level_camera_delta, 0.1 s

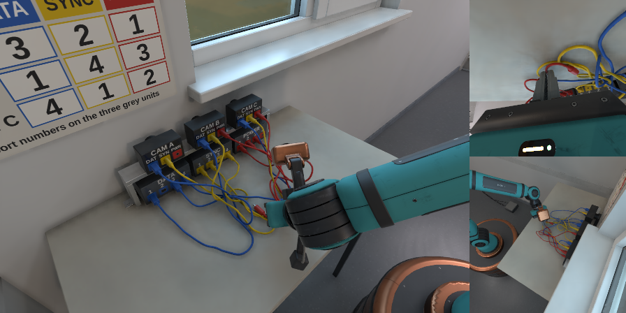R 100 482 352, -8 79 61, -99 1 -14, 3. Camera 506, -2 66 75, 100 3 0

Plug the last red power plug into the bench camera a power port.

R510497495500510500497
